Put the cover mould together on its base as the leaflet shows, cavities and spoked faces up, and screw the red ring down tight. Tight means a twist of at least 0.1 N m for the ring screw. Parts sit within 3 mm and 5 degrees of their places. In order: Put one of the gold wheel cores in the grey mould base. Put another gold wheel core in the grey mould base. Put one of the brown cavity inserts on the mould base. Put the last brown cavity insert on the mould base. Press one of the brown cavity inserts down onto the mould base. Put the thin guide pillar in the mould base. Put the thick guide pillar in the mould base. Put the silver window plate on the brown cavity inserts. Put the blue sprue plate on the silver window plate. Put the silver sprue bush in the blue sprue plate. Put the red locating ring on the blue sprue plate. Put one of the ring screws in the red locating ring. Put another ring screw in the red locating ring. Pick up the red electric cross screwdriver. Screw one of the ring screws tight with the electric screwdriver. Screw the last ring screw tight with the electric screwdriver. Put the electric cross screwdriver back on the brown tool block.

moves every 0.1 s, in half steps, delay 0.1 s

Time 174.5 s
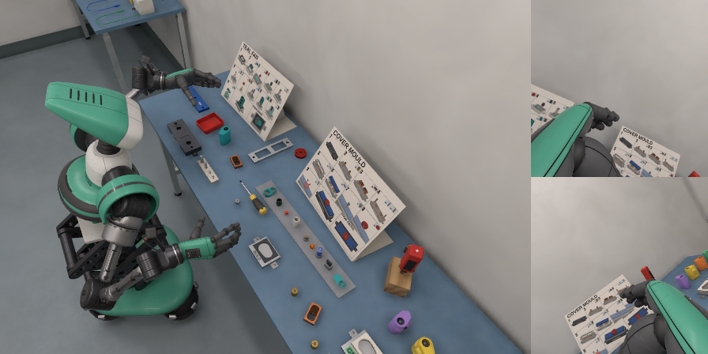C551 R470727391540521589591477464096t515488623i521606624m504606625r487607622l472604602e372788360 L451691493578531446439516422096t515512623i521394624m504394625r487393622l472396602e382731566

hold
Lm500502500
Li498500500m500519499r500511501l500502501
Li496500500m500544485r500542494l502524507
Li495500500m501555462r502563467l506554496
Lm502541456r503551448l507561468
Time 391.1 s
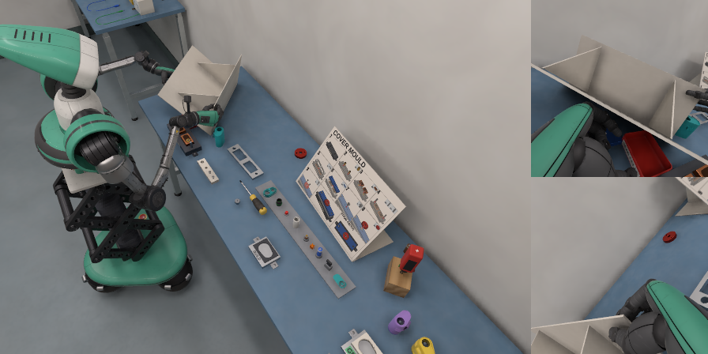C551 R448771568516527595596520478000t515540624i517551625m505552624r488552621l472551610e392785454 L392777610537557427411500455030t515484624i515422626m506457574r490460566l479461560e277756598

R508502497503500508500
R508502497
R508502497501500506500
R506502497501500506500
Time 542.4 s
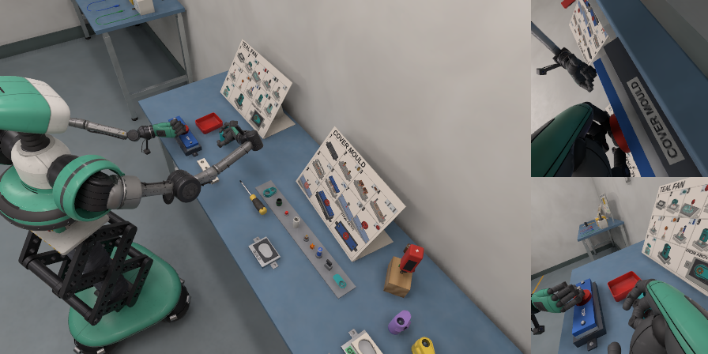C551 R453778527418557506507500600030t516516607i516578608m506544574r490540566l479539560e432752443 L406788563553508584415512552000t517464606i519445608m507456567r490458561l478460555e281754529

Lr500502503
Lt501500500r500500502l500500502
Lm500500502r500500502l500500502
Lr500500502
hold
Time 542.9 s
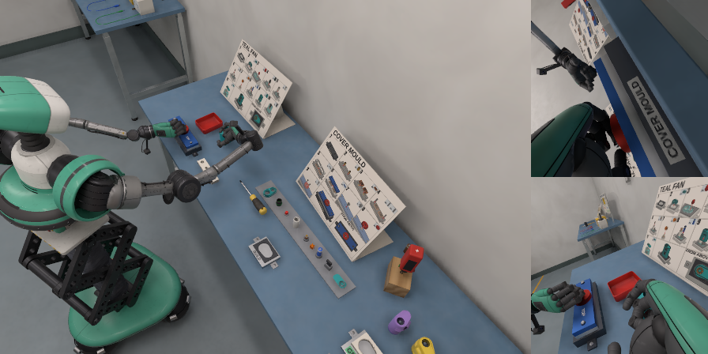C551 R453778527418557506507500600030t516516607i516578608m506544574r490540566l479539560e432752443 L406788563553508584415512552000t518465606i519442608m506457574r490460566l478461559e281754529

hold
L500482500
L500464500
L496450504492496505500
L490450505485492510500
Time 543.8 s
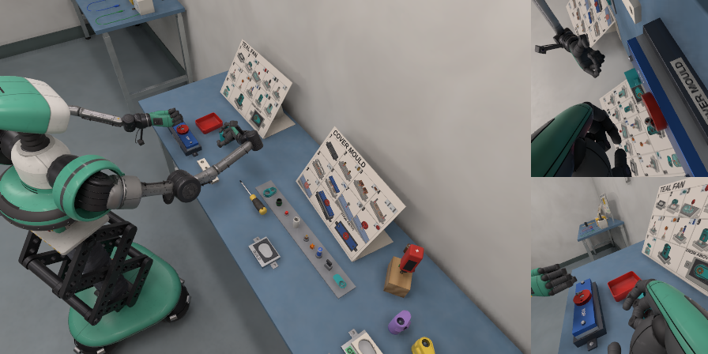C551 R453778527418557506507500600030t516516607i516578608m506544574r490540566l479539560e432752443 L402777565542531585409511541000t518465606i519442608m506457574r490460566l478461559e278740536

L481482514466484518500t500509501i499491500
L481482514466484518500t499514501i498486500
L480484516465484516500t498515501i498484500e507432513
L480484518465482514500t498510501e509436511
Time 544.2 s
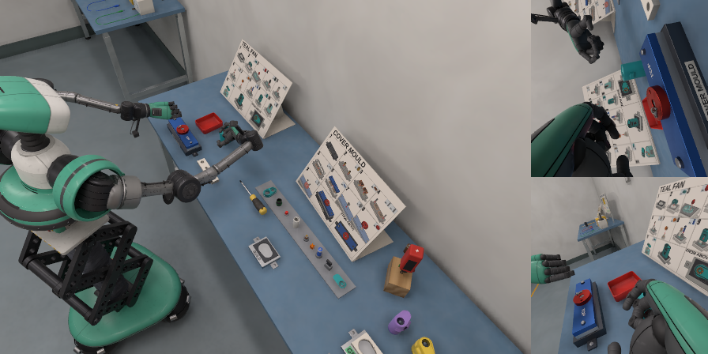C551 R453778527418557506507500600030t516516607i516578608m506544574r490540566l479539560e432752443 L397775568528554579405507529021t517478607i517428608m506457574r490460566l478461559e279727540

L478484520465482510500t498506500
L478488520465482510500
L478486522465482508500t500502500
L478488522464482506500t501501500
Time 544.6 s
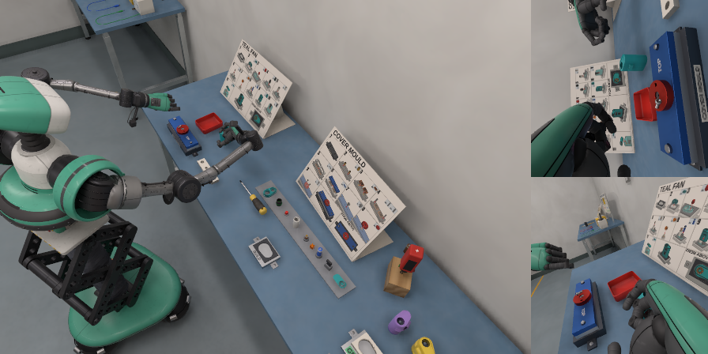C551 R453778527418557506507500600030t516516607i516578608m506544574r490540566l479539560e432752443 L393773571516571569402505517029t515483607i516422608m506457574r490460566l478461559e280719541

L476488524464482502500
L477490526464482502500
L477490528464482500500
L477492528464482500500
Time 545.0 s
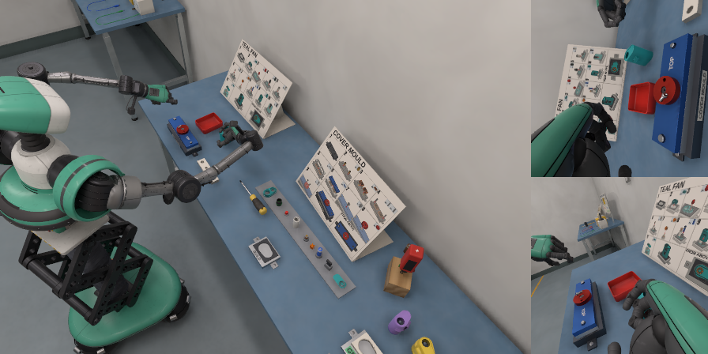C551 R453778527418557506507500600030t516516607i516578608m506544574r490540566l479539560e432752443 L388772576506588548400506502030t516484607i516422608m506457574r490460566l478461559e279713541

L475492529464480498500
L475494529466480497500e496494498
L475496529465480495500
L475494529465482493500
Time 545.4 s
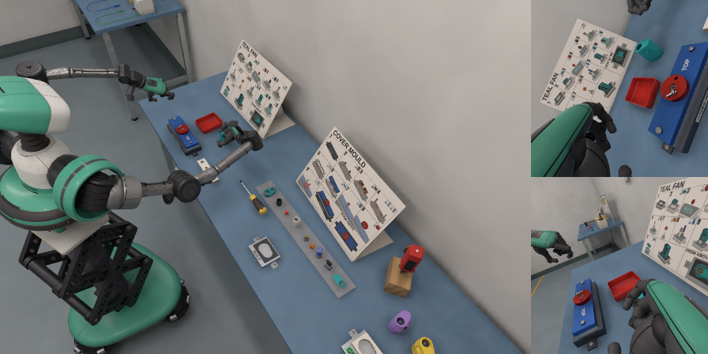C551 R453778527418557506507500600030t516516607i516578608m506544574r490540566l479539560e431752443 L383771582503597526401506487030t516484607i516422608m506457574r490460566l478461559e279712540

L473498527465482493500
L475498529465482491500
L475500529467482491500
L475500529467482489500
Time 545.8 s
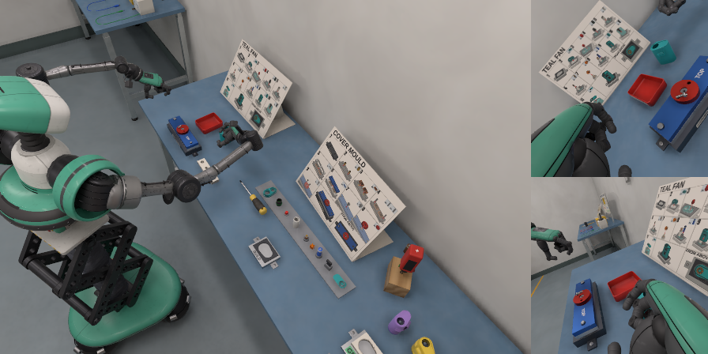C551 R453778527418557506507500600030t516516607i516578608m506544574r490540566l479539560e431752443 L379770586505600504403506475030t516484607i516422608m506457574r490460566l478461559e278715540

L475500527467482489500
L475502527467482487500
L475504527467484487500
L473504527469484487500
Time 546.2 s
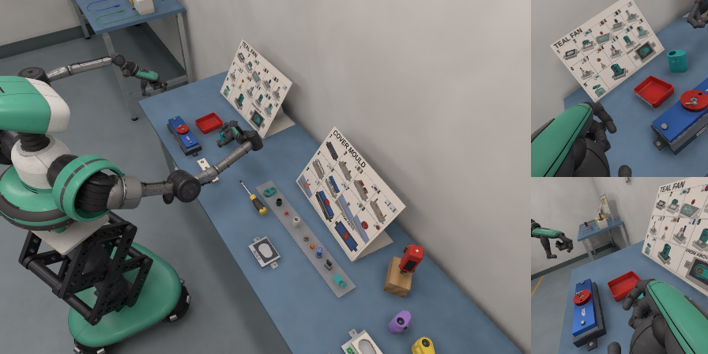C551 R453778527418557506507500600030t516516607i516578608m506544574r490540566l479539560e431752443 L373771591515597479408506460030t516484607i516422608m506457574r490460566l478461559e278720540

L475504527468482485500
L475504527468482485500
L474506525468482483500
L474506523468484483500
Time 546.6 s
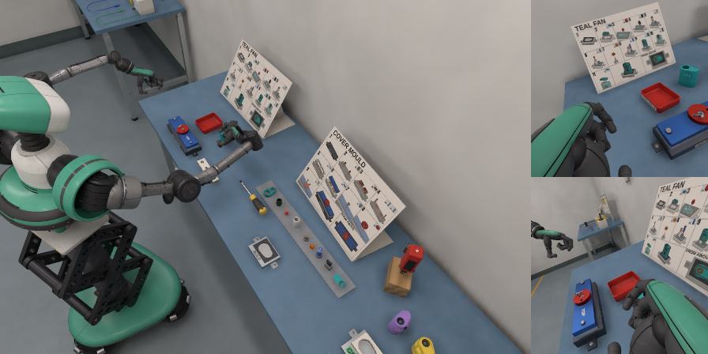C551 R453778527418557506507500600030t516516607i516578608m506544574r490540566l479539560e431752443 L369771596526589463414505450030t516484607i516422608m506457574r490460566l478461559e280723540

L476508522470484483500
L478506520472484485500
L480508518477486486500
L483506516481488488500
